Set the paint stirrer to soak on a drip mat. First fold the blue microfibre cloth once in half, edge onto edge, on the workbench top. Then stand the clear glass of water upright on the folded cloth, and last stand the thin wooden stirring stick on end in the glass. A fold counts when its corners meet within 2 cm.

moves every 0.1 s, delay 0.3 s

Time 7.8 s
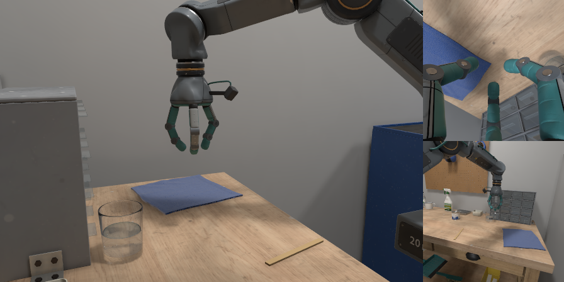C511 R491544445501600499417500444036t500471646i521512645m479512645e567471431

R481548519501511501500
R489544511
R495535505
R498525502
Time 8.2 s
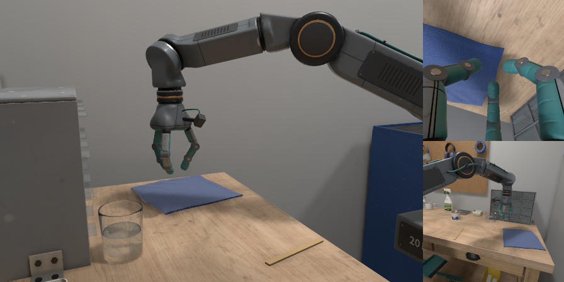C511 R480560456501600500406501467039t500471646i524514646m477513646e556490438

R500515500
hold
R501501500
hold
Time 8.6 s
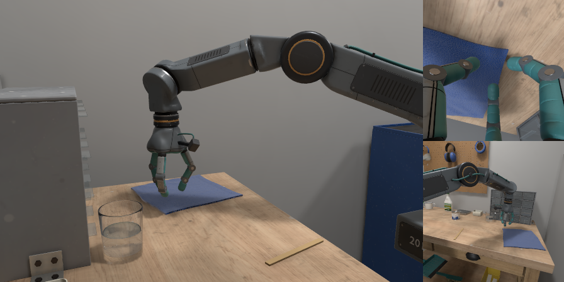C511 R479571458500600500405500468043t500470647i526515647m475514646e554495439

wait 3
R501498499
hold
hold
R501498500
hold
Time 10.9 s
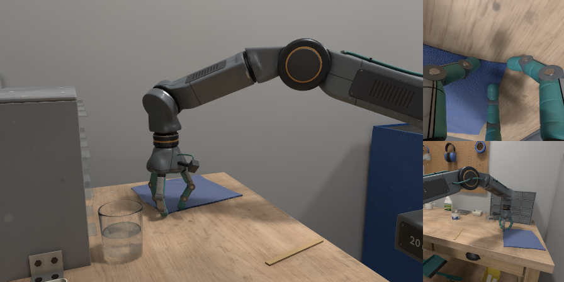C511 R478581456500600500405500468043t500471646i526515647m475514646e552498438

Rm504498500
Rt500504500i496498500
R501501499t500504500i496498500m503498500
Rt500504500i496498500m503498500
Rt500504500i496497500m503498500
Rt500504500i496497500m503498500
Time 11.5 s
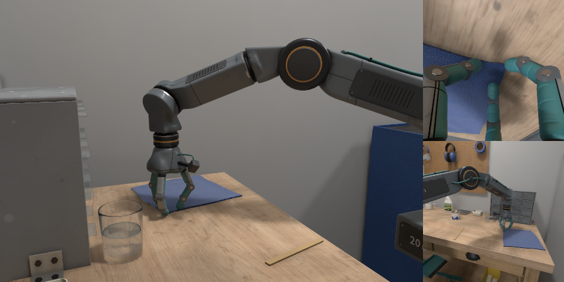C511 R478581456500600500405500468035t500474646i522513647m478513646e552498438

R500502499t500504501i496497500m503498501
Rt500504501i495498500m503498501
Rt500505500i495498500m504498500
R501502499t500506500i495498500m505498500
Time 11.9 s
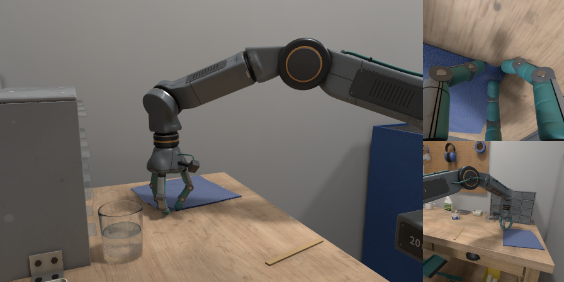C511 R478581456500600500405500468026t500479646i517510647m481511646e552498438

Rt500505500i495497500m505498500
R501501500t500505500i495497500m504498500
Rt500505500i495497500m504497500
Rt500505500i495497499m504497500
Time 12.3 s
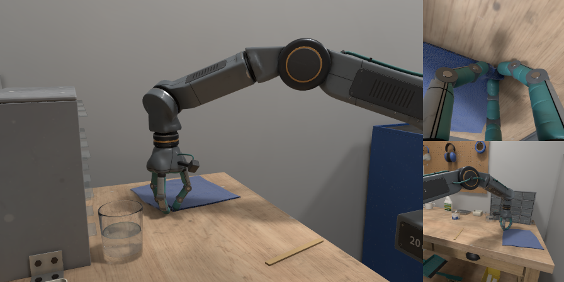C511 R478581456500600500405500468014t500485647i512507647m485509646e552498438

Rt500502500i494496499m505497500
R500502499t500501499m506497499
R500502499t500508497i491494495m508495496
Rt500517491i480488485m519489487
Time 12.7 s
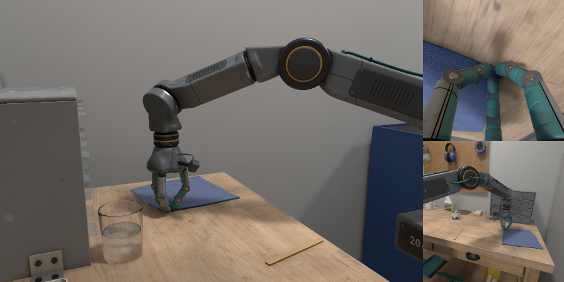C511 R478580456500600500405500468008t500488648i509506648m488507648e552498438

R501501499t500525485i471484475m528485478
Rt500526484i469482474m529484477
hold
hold
R499495506500501501500
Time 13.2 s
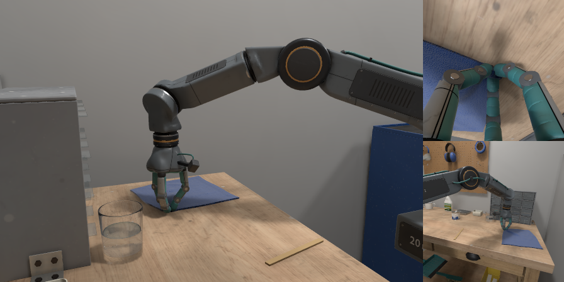C511 R478580455500600500405500468004t500490647i507505647m490505646e552498438

R498489513500502502500
R497481525501504504500
R497476534501505506500
R501479543501505505500
R506486548501503504500
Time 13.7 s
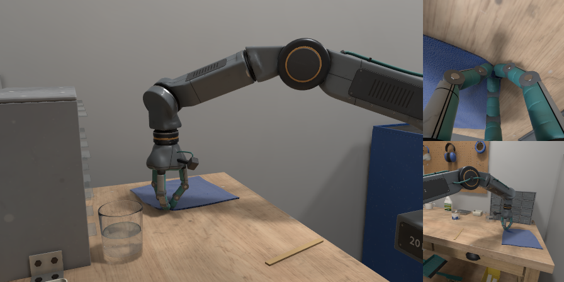C511 R477578459498600500405498470004t500490647i507505647m490505646e553497440

R512495551501502502500
R515500550501505502500
R519502547500516500500
R521502542499527499500
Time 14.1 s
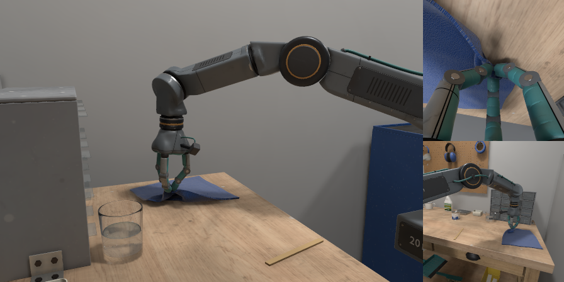C511 R478573475493600502404494474004t500491647i507505647m490506646e556496448

R524500535498536498500
R526499528498539498500
R527497520498540497500
R527496513497540497500
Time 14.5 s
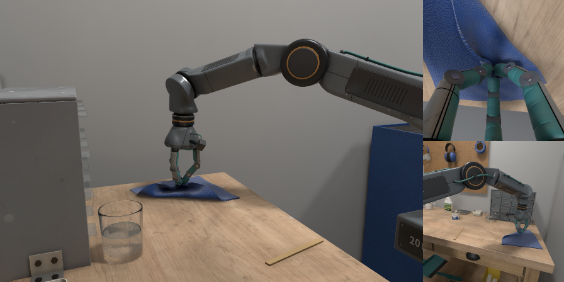C511 R485574490494600502400494500004t500491647i508504647m491506646e559497456

R527493506497540497500
R528491500498541498500
R529487492499541498500
R529483484499540499500
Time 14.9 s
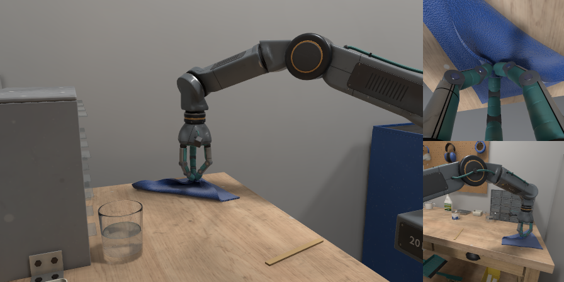C511 R494573496498600501411498546003t500491647i509503648m492506646e563492459

R523484479500537499500
R517488477500533500500
R510493481500526499500
R505496486500518500500
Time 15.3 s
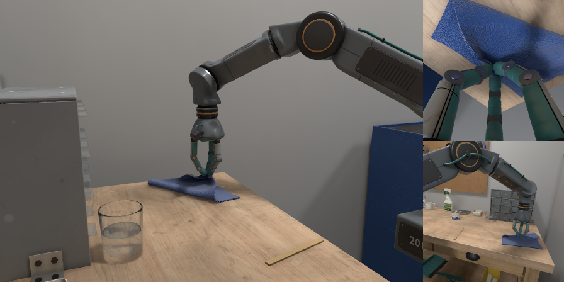C511 R504568492500600500442500582003t500491647i509502648m493507646e569479456

R502497492499510500500
R501498496
hold
hold
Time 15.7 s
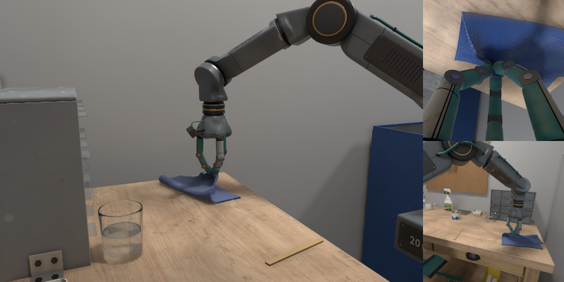C511 R506566486500600500465500594003t500491647i510502648m494507646e571475453

hold
hold
R507500503500501500500
R513499506500503500500
R517499508
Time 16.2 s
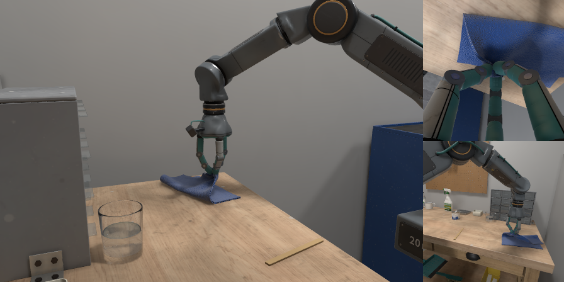C511 R506566486500600499466501594003t500491647i510502648m494507646e572474453

R516498507500503500500
R511499505
hold
hold
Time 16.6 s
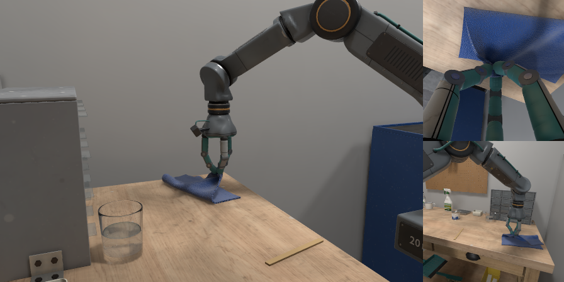C511 R511566488500600499468501595003t500491647i510502648m494507646e574472454

hold
R503500495501502500500
R506502490501504500500
R507502488500504500500
R506502489500504500500
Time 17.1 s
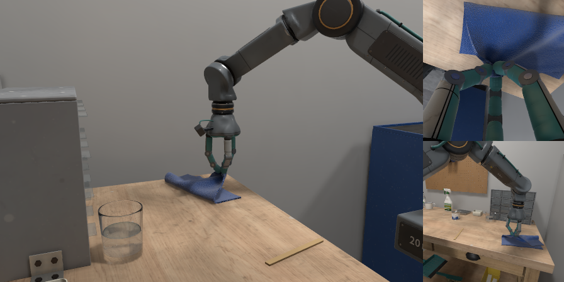C511 R512566489500600499469501595003t500491647i510502648m494507646e575471454

R504501493
hold
hold
hold
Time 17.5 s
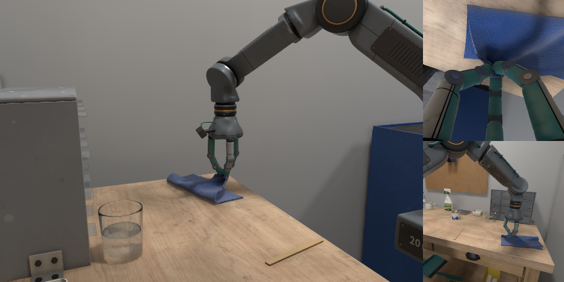C511 R514567486500600500473500596003t500491647i510502648m494508646e576469452

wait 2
R502500497
R504502495
R505502493
R504502494
R498504494
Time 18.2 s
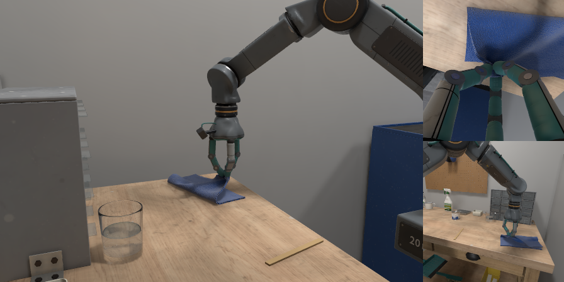C511 R514568485500600500474500597003t500491647i510502648m494508646e576468452

R491508493
R487516492
R487521493
R492521495
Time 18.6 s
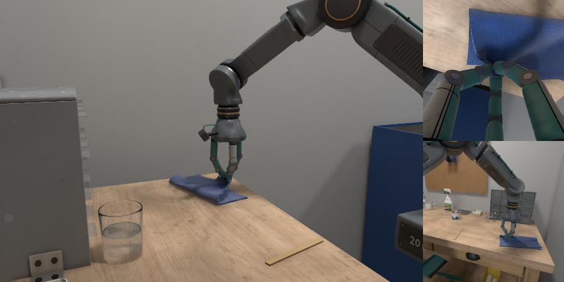C511 R515569483500600500474500597003t500491647i510502648m494508646e576469451

R496517496
R499510498
hold
hold
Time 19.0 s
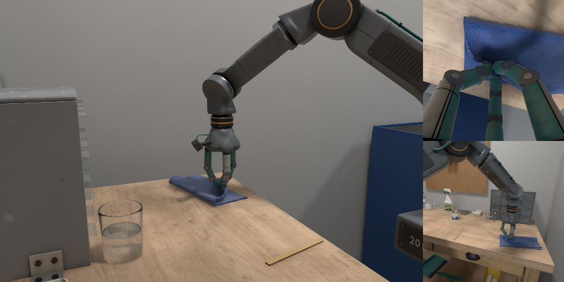C511 R511576480500600500474500597003t500491647i510502648m494508646e572473451

hold
R499496498
R497494497
R496497496
R497501497
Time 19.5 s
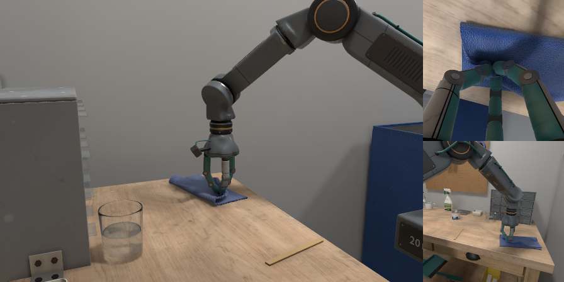C511 R511578480500600500474500597003t500491647i510502648m494508646e571474451

R498503498
hold
hold
hold
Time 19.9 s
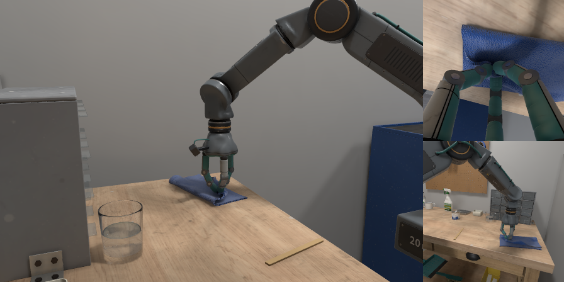C511 R509577479500600500474500597003t500491647i510502648m494508646e571474450

R499493500
R496486501
R494480501
R493480501
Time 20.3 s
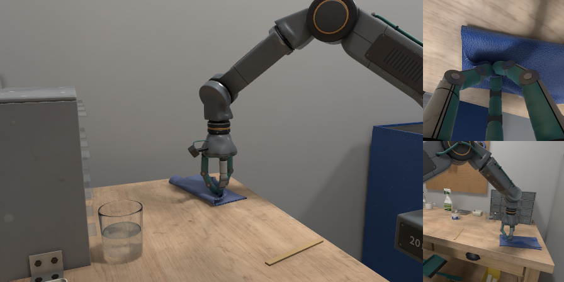C511 R509577479500600500474500597003t500491647i510502648m494508646e571474450

R498494500
R504510499
R507518498
R507516498
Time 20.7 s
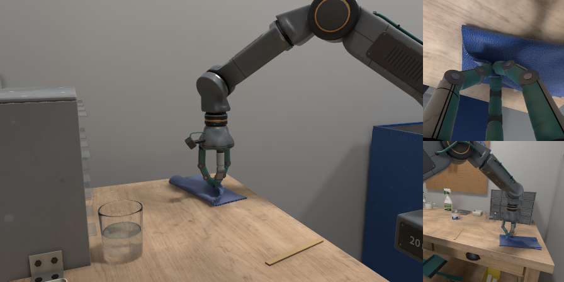C511 R507572479500600500474500597003t500491647i510502648m494508646e571473450

R504509498
hold
hold
hold
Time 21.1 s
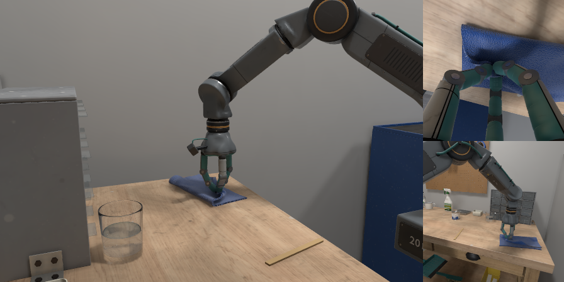C511 R509577479500600500474500597003t500491647i510502648m494508646e570474450

Rt500523485i468485475m523482480
Rt500515490i477491483m515487487
Rt500498497i495501494m499497496
Rt500487500i509509499m487503501
Rt500485501i511510500m485504502
Rt500486502i511510501m485505503
Rt500495500i506504500m493503501
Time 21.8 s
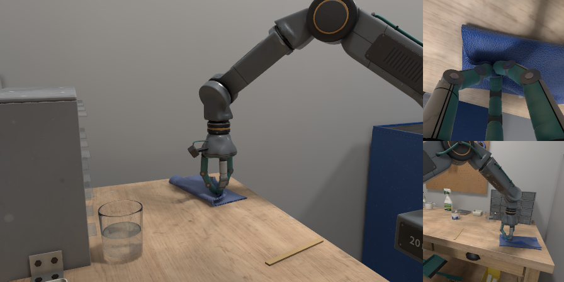C511 R509578479500600500474500597007t500489645i512503646m492508644e570474450

Rt500499500i501501500m498501500
R501498500t500499500i502501500m499501500
R501491500
R500483500t500494500i505503500m495503500
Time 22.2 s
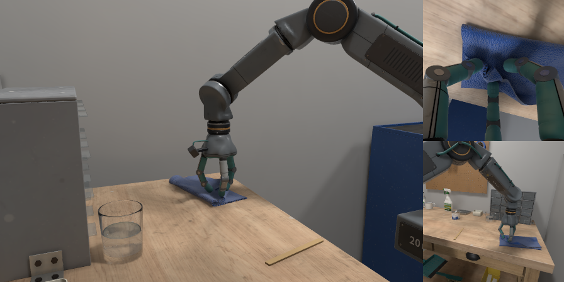C511 R509578479500600500474500597034t500475646i522513646m478512647e570474450

R500472500t500488500i511506500m489507500
R500466500t500495500i504502500m495503500
R501469500t500488500i512507500m488507500
R501476500t500488500i511507500m489507500
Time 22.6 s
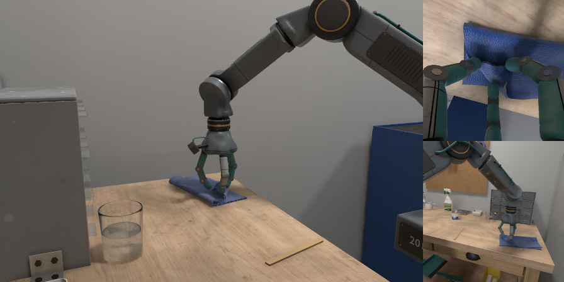C511 R509573479500600500474500597046t500468647i527516647m473515647e572472450

Ri510506500
hold
R500498499
Rt500499500m499500500
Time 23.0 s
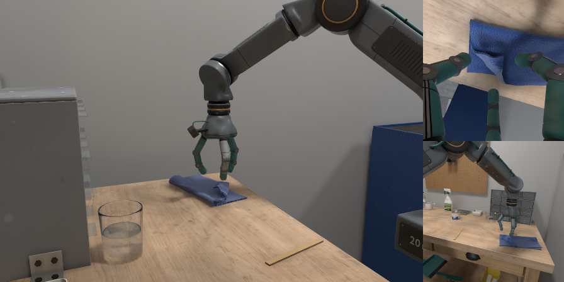C511 R509564479500600500474500597074t500455647i539523647m461523647e574469449

hold
R501499500
hold
hold
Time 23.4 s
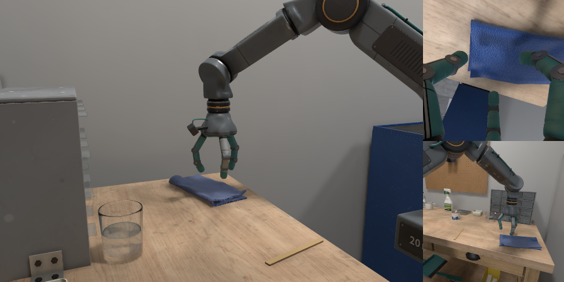C511 R509564479500600500474500597078t500453647i540524647m460523647e574469448

R505501504501500500500
R511504508503500501500
R521508516506500502500
R528511520509500503500
R531513523510500503500
R529514521510500502500
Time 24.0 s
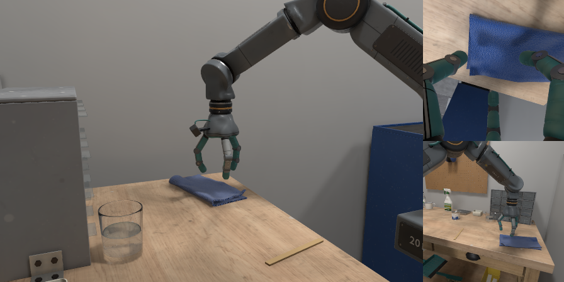C511 R512565481499600503474497597078t500453647i540524647m460523647e576467449

R521516515507500501500
R514518508
R508518502
R505517499
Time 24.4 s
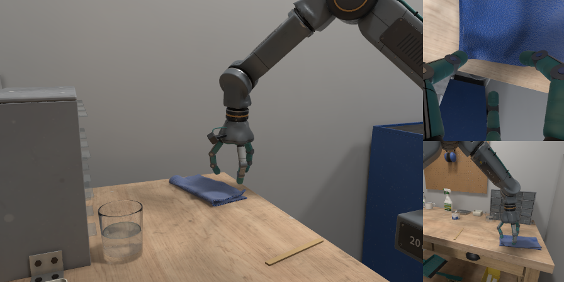C511 R522571489496599514474486596078t500453647i541524647m460523647e581463450

R504514499
R503511499
R503507499
hold
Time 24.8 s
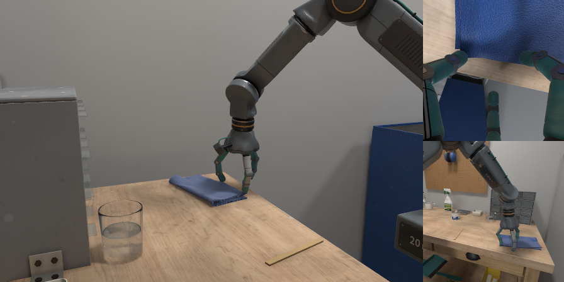C511 R524577490496599515474485595078t500453647i541524647m460523647e580465451

hold
hold
hold
R500499500
R500494500
